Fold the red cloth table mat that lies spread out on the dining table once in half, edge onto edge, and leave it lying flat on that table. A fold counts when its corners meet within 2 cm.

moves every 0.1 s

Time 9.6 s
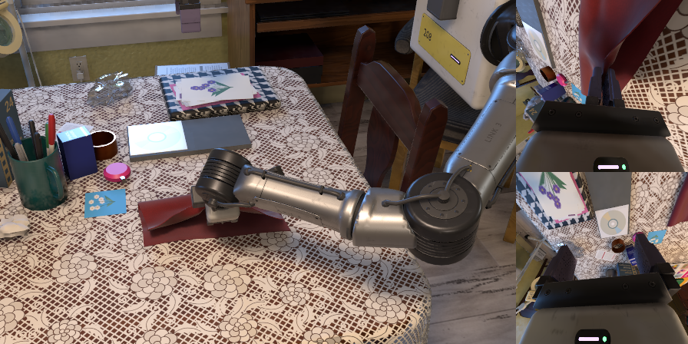C535 R462618550500600500521500402094e504583620 L480673464488578562515563424007e562632407

L502519486
L502514489
L501508494
hold
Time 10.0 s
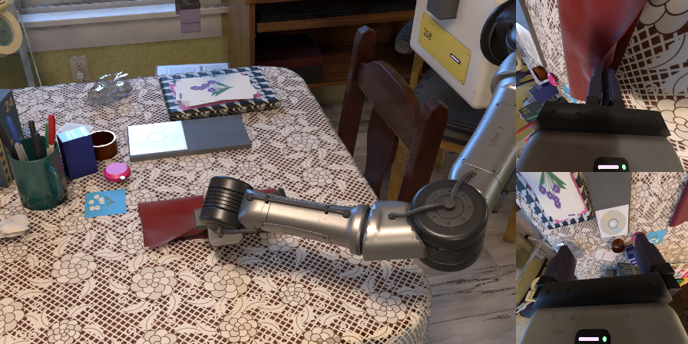C535 R462618550500600500521500402094e503583620 L480680459487577563515564425007e564634406

hold
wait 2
L500500500500500500519
hold
hold
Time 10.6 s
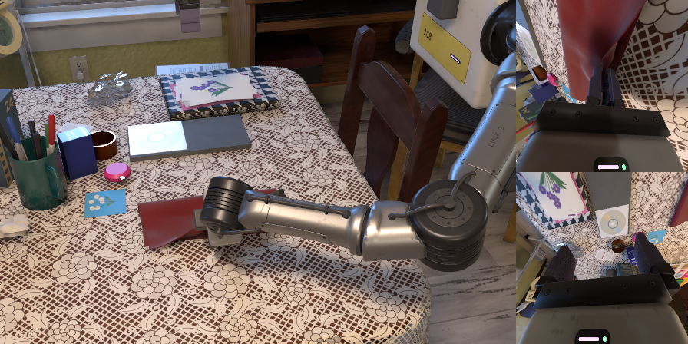C535 R462618550500600500521500402094e504583620 L480679459487577563515564425007e564634406

hold
hold
hold
hold
hold
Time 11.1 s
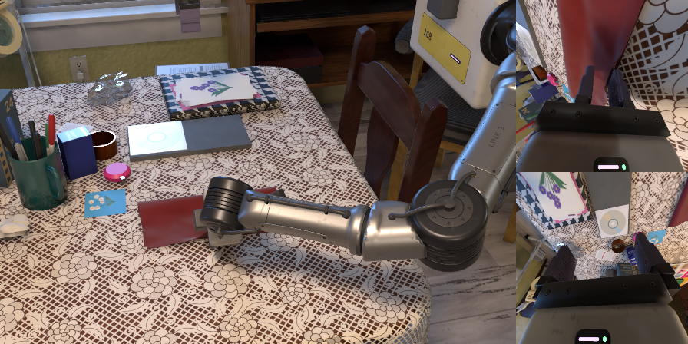C535 R462618550500600500521500402094e504583620 L480680459487577563515564425026e564634406

L501496498500500500508
L502489494
L502479490496500499522
L502469488489500498500
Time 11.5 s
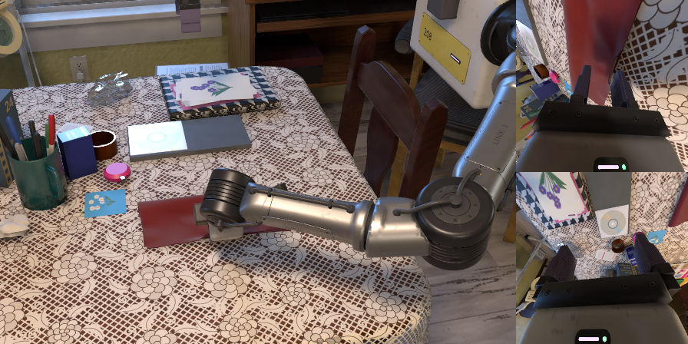C535 R462618550500600500521500402094e504583620 L481675457488578561515563424035e564632405

L507461490484500497522
L515459495483500496500
L526463499484500496511
L535469502486500497500e511473486
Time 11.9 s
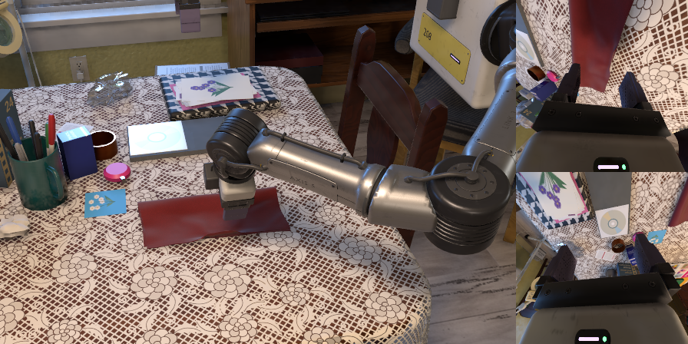C535 R462618550500600500521500402094e504583620 L489658455491591540518541411064e565620400

L541476504487500497506
L545483506487500497500
L544489508489500497504
L542494507491500497500
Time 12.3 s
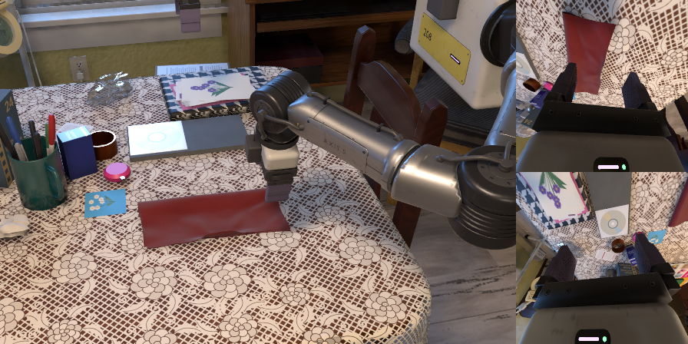C535 R462618550500600500521500402094e504583620 L506651457494597524519524405074e571612395

L536497506493500497500
L528499505495501498500
L517501504497501499500
L508501502
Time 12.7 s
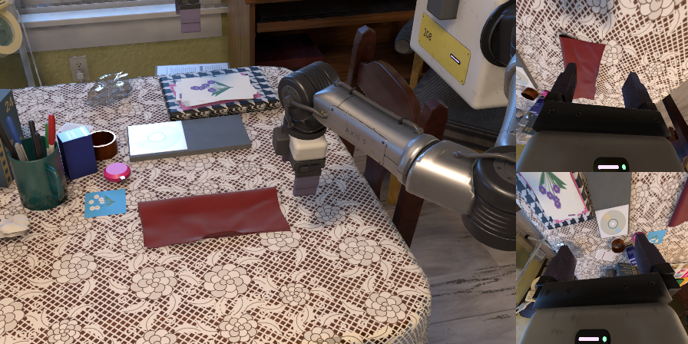C535 R462618550500600500521500402094e504583620 L516651459496598517519518404074e575611393

L502500500500500499503
hold
hold
hold
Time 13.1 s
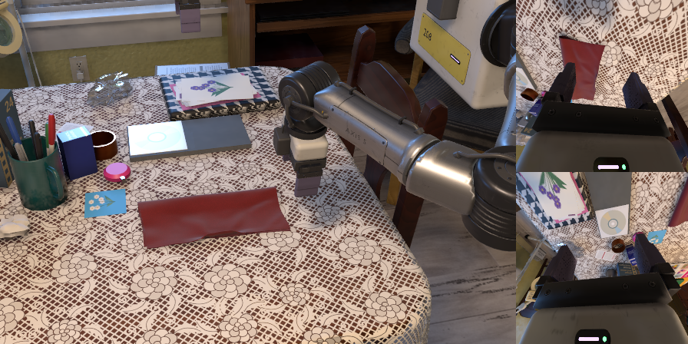C535 R462618550500600500521500402094e504583620 L516651459497598517519518404077e575611393

hold
hold
hold
hold
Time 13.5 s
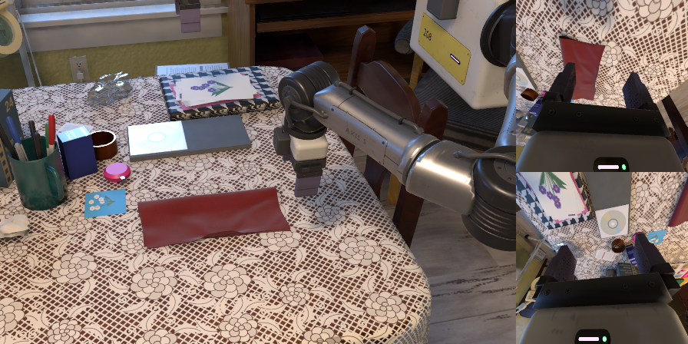C535 R462618550500600500521500402094e504583620 L516651459497598517519518404077e575611393

hold
hold
hold
hold
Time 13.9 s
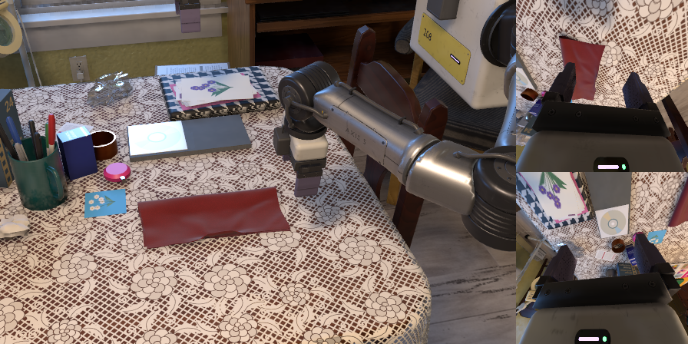C535 R462618550500600500521500402094e504583620 L516651459497598517519518404077e575611393

done
